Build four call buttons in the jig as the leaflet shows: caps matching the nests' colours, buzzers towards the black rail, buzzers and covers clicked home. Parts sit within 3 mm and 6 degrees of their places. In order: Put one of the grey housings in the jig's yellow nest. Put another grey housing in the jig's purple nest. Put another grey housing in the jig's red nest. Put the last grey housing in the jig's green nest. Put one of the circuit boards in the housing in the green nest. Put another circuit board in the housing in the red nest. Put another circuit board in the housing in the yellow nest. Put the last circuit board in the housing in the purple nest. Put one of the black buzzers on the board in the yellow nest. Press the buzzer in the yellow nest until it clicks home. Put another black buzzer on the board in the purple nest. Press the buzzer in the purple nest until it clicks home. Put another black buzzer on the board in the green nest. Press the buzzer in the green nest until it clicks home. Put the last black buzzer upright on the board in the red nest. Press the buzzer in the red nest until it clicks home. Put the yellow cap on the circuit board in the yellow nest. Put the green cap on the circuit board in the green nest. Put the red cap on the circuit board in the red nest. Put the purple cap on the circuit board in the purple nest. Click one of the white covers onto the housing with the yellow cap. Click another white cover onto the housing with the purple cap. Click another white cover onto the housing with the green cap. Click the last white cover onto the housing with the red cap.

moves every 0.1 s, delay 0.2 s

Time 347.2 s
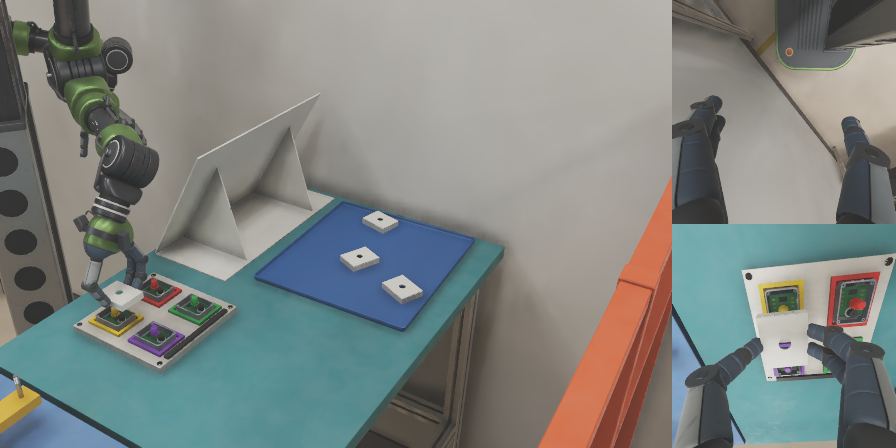C530 R404682515500600500554500584045t500470644i512531646m488531646e373611604 L362683674512599503403512477126t500575645i512426647m488426647e294594657

R497508502
R499504500
hold
hold
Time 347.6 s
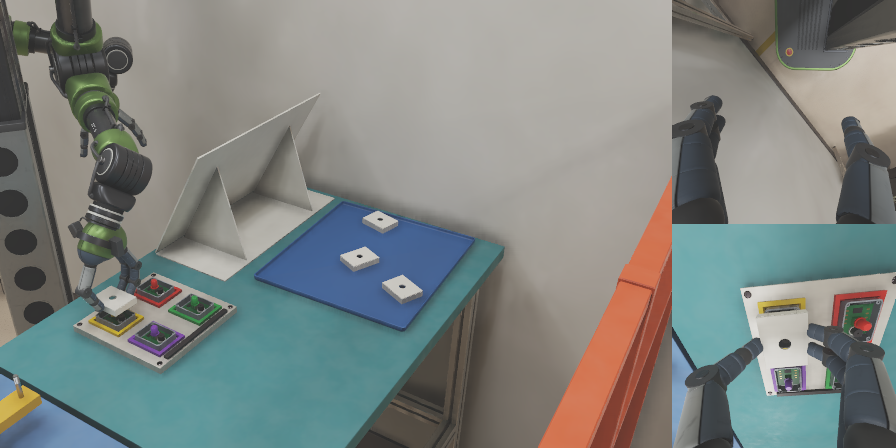C530 R400687517500600500554500584045t500470644i512531646m488531646e373609607 L362683674512599503403512477126t500575645i512426647m488426647e294594657

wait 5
R502501500
hold
hold
hold
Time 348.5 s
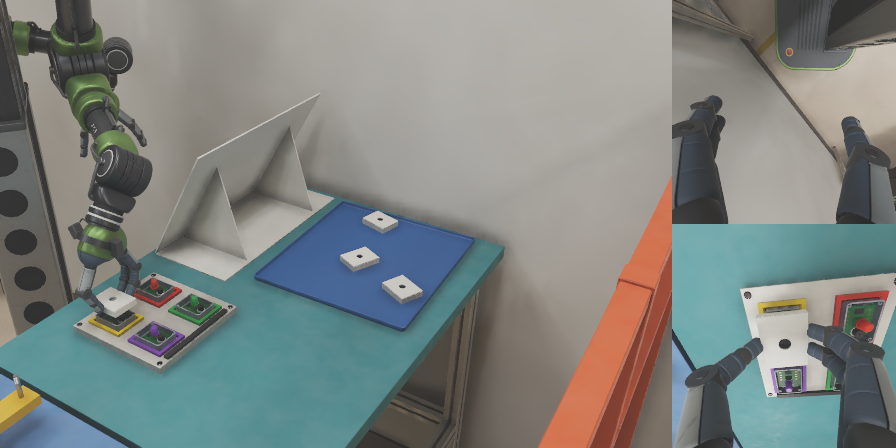C530 R400687517500600500554500584045t500470644i512531646m488531646e373610607 L362683674512599503403512477126t500575645i512426647m488426647e294594657

R500502500501500499500
R499505500
R499508500501500498500
R499510500t500526492i500474492m500474492
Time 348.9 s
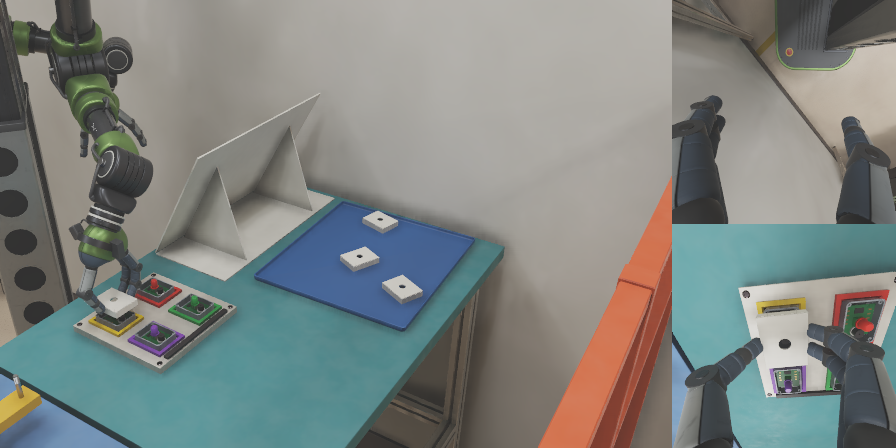C530 R401688517501600500554499584045t500470644i512531646m488531646e373610606 L362683674512599503403512477126t500575645i512426647m488426647e294594657

R500511500
R500512500
R500513500
R500514500
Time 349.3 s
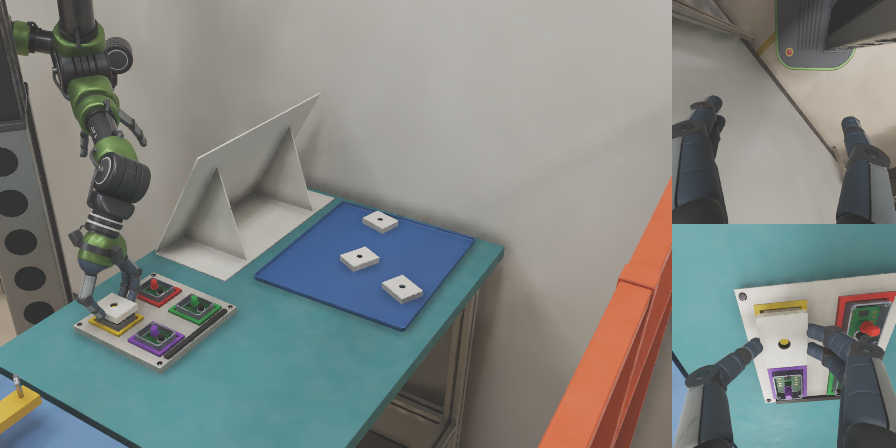C530 R400691517502600501554498584045t500469644i512531646m488531646e375610607 L362683674512599503403512477126t500575645i512426647m488426647e294594657

R500511500i500476493m500476493
hold
hold
hold
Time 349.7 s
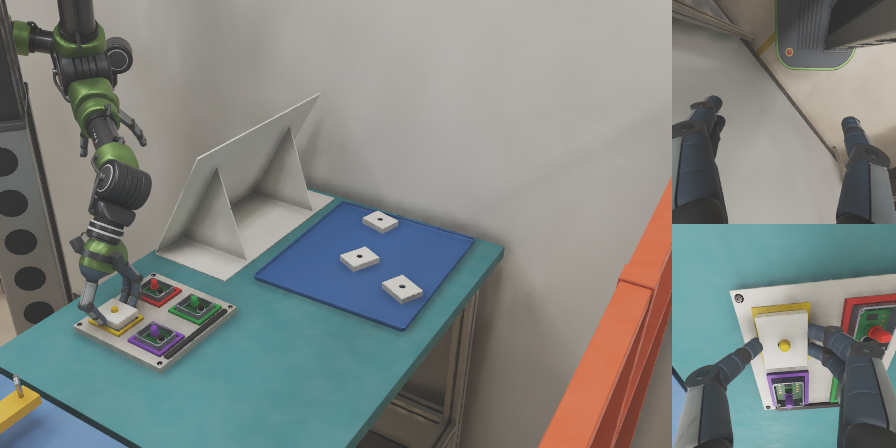C530 R400694517502600501554498584045t500469644i512531646m488531646e375610606 L362683674512599503403512477126t500575645i512426647m488426647e294594657

hold
Rt500514497i500488497m500487497
Rt500499500i500499500m500499500
R501504500t500498500i500501500m500501500
Rt500498500i500502500m500502500
Rt500497500i500504500m500504500
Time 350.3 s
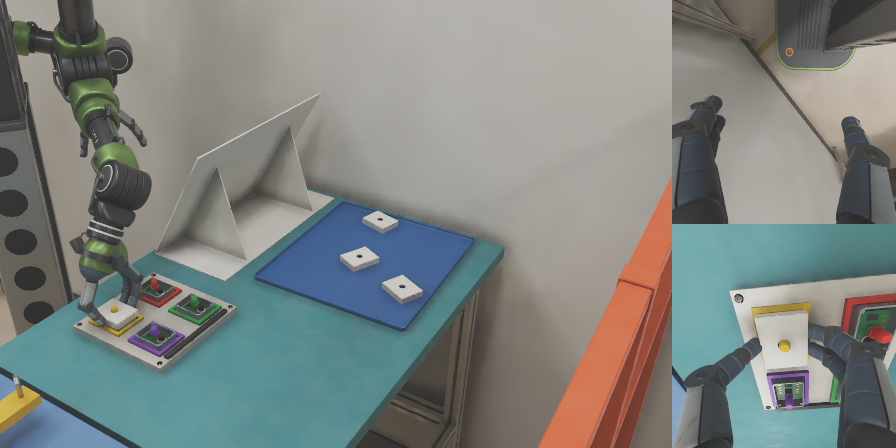C530 R400694517502600501554498584047t500467644i512532646m488532646e375610606 L362683674512599503403512477126t500575645i512426647m488426647e294594657

Rt500493500i500509500m500508500
R500500500t500488500i500511500m500511500
Rt500491501
hold
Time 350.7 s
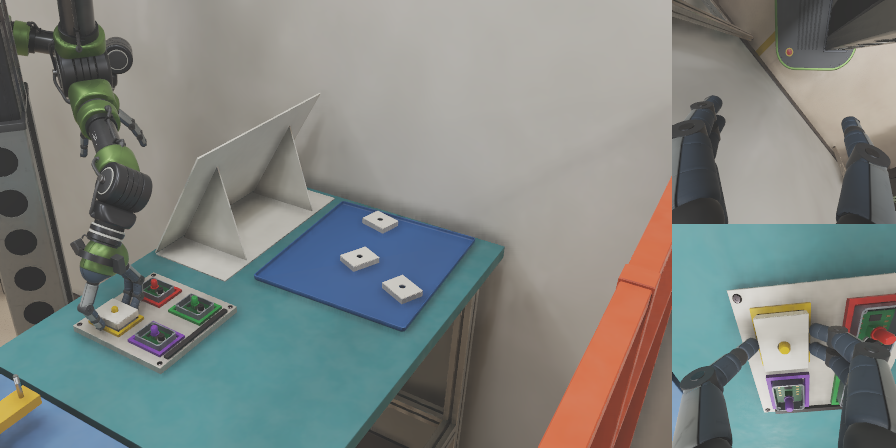C530 R400695517502600501554498584058t500462645i512537646m488537646e375611605 L362683674512599503403512477126t500575645i512426647m488426647e294594657

hold
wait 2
R500499500
R500497500
R500491500
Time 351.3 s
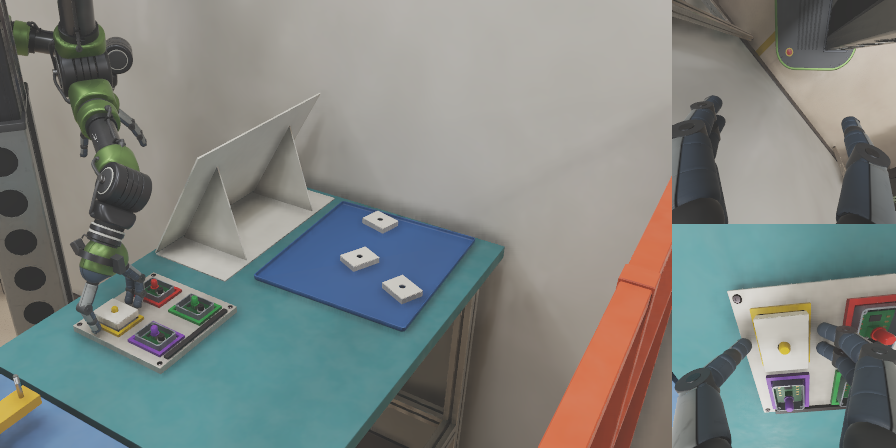C530 R400695517502600501554498584072t500455645i512544646m488544646e375611605 L362683674512599503403512477126t500575645i512426647m488426647e294594657

R500483500
R509477494
R523475483
R540478470
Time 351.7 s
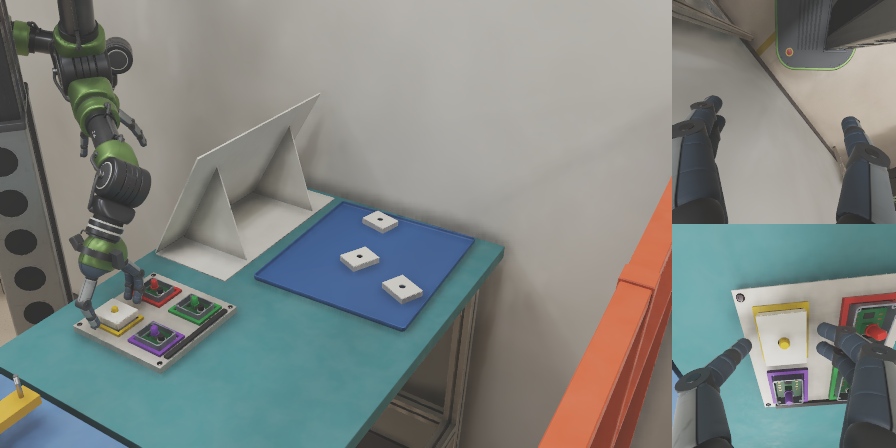C530 R400692517502600501554498584072t500455645i512544646m488544646e375610606 L362683674512599503403512477126t500575645i512426647m488426647e294594657

R555483460
R565489456
R571492457
R574494460
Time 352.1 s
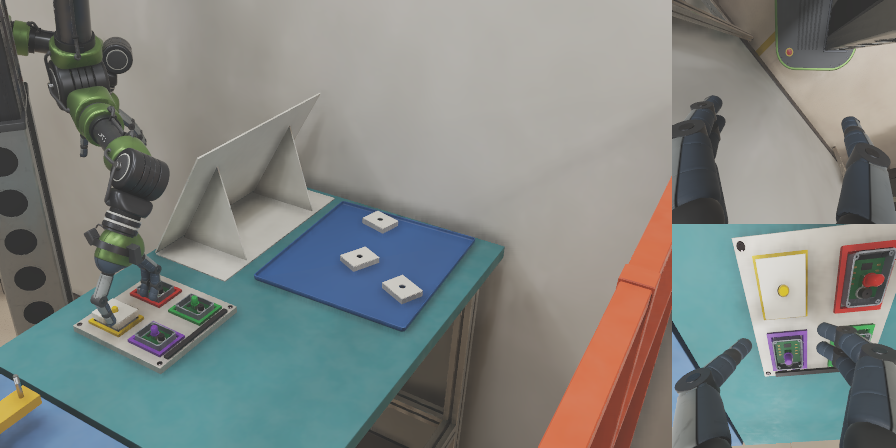C530 R413685508502600501554498584072t500455645i512544646m488544646e375614596 L362683674512599503403512477126t500575645i512426647m488426647e294594657

R576494465
R578495470
R580495476
R581496483
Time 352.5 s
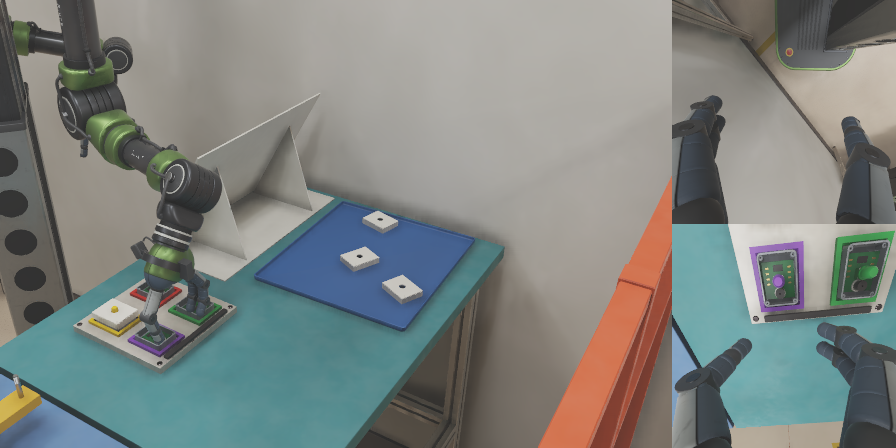C530 R437683494501600501554498584072t500455645i512544646m488544646e386619575 L362683674512599503403512477126t500575645i512426647m488426647e294594657

R582496489
R583497497
R583497506
R581498516
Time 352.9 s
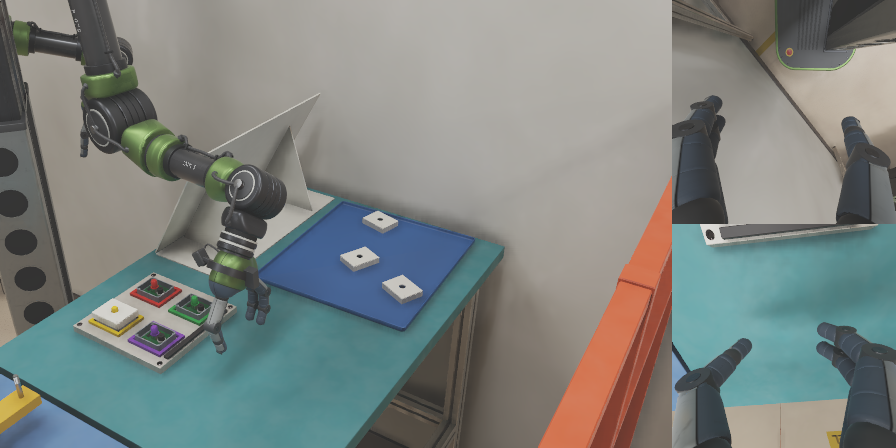C530 R464682488501600501554498584072t500455645i512544646m488544646e404619558 L362683674512599503403512477126t500575645i512426647m488426647e294594657

R578498525
R574499535500498500500
R570499543500496500500
R563500552500493500500
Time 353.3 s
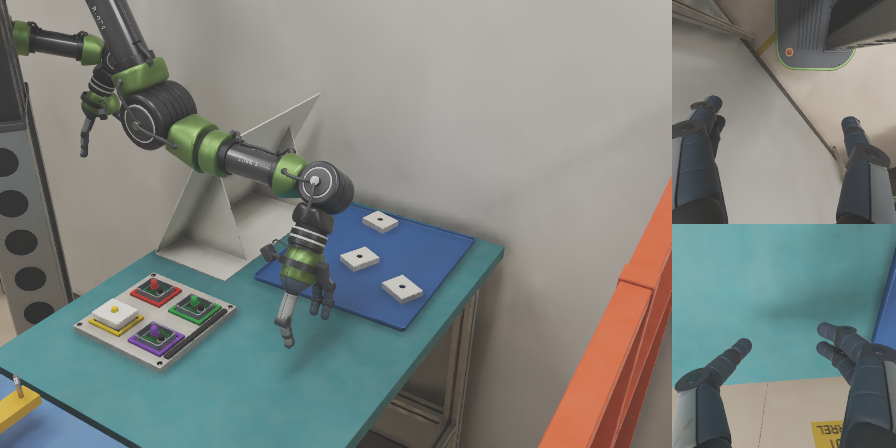C530 R491682492501600501554499584072t500455645i512544646m488544646e423612549 L362683674512599503403512477126t500575645i512426647m488426647e294594657

R556500558500489499500
R549501563500485499500
R542501566501482499500
R536501569501480500500
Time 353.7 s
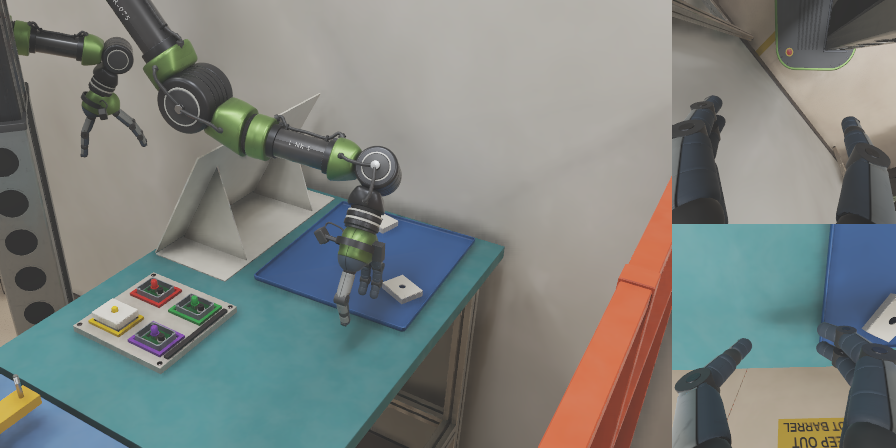C530 R512682509501600501546499589072t500455645i512544646m488544646e440605550 L362683674512599503403512477126t500575645i512426647m488426647e294594657

R529502571501478500500
R525502572500477500500
R519503573500476499500
R515503573500475499500
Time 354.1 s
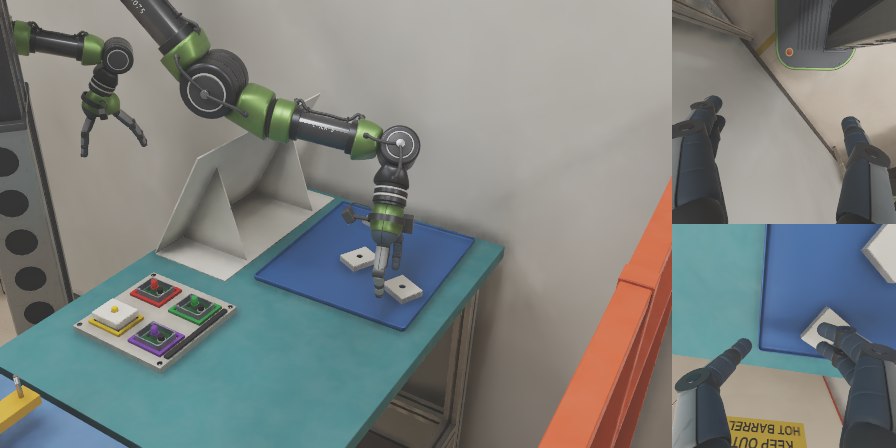C530 R525683531500600501525499597072t500455645i512544646m488544646e447601559 L362683674512599503403512477126t500575645i512426647m488426647e294594657

R510503574500474499500
R506504574500473500500
R503505574500473500500
R500506573500473500500
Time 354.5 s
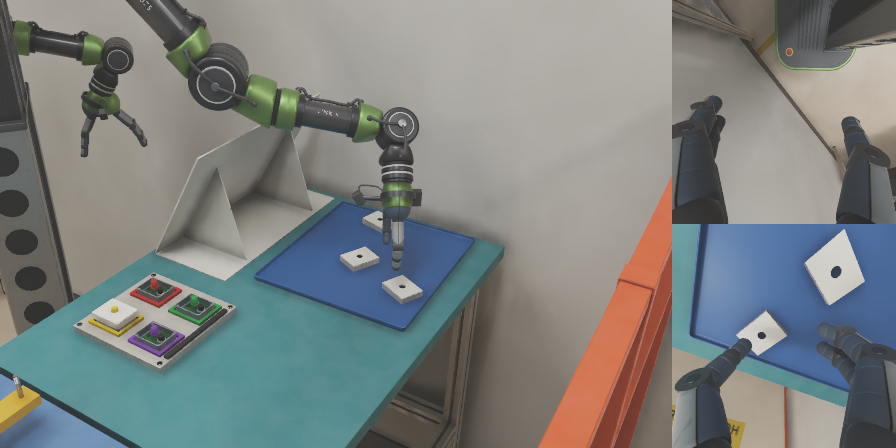C530 R531685555500600501496499600072t500455645i512544646m488544646e448602569 L362683674512599503403512477126t500575645i512426647m488426647e294594657

R498506573500473500500
R496507571500473500500
R494507567501475500500
R493507560501477500500
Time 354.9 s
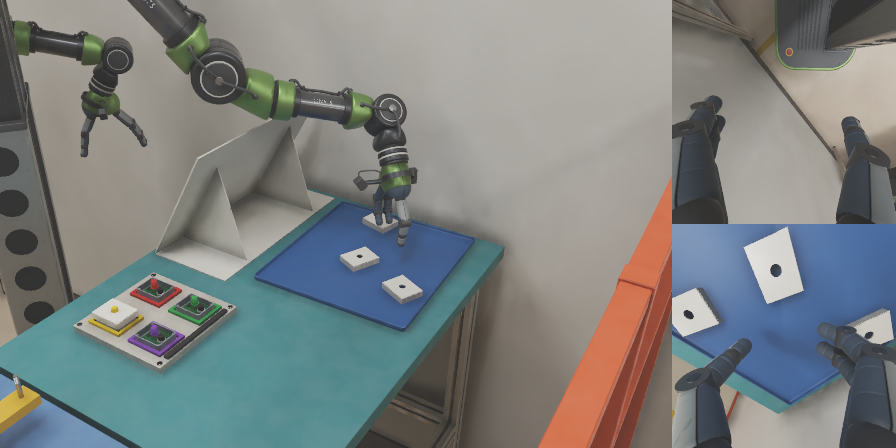C530 R531687580500600500466500594072t500455645i512544646m488544646e446602578 L362683674512599503403512477126t500575645i512426647m488426647e294594657

R492508553501480500500
R492508544500483499500
R493509536500486499500
R494509527500490499500
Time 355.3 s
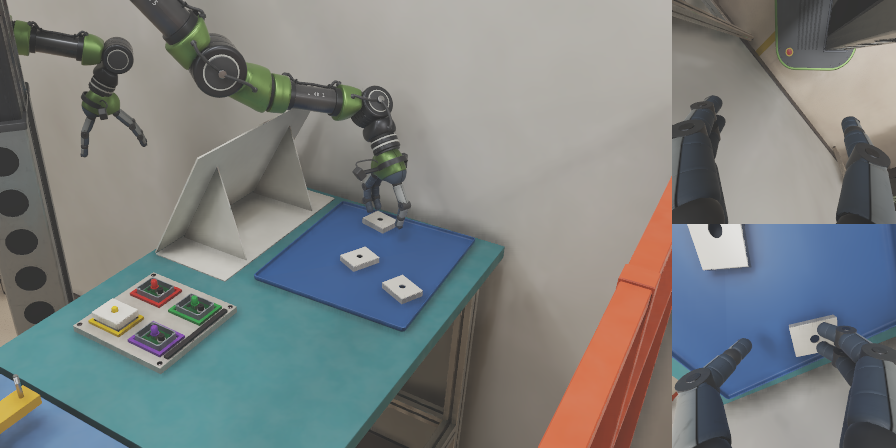C530 R529690600499600500443500582072t500455645i512544646m488544646e444602586 L362683674512599503403512477126t500575645i512426647m488426647e294594657

R496509518501493500500
R497507510
hold
hold
